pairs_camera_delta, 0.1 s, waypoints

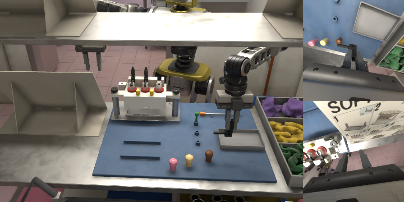R -232 -136 1191, 2 84 54, -100 -2 7, 36. L 266 82 993, 1 91 41, 100 -1 -1, 13. Base. Camera 1637, -2 -84 -54

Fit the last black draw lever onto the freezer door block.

R: position x=+1 y=+0 z=+0 rotation rx=+0.0 ry=+0.3 rz=+0.3 | L: position x=-14 y=-40 z=+22 rotation rx=+1.1 ry=-10.4 rz=-6.7 grip=-13 | base forward=+0 left=+0 turn_left=+0.0
